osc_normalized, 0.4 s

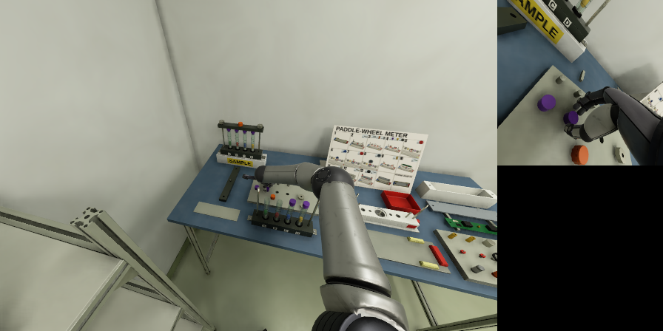R 610 -353 887, 0 0 -100, 61 -80 0, 26, tips 12 20 104, 20 59 105, 5 58 106, -9 34 55. Base. Head -24 40. Camera 129 -37 1508, 70 -31 -64, -41 -91 0

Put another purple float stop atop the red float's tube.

[0.002, -0.003, -0.006, 0.000, 0.000, 0.000, 0.70, 0.001, 0.034, 0.000, 0.000, -0.048, 0.000, 0.000, -0.044, -0.004, 0.000, 0.000, 0.000, 0.000, 0.000, 0.000, 0.000, 0.000]
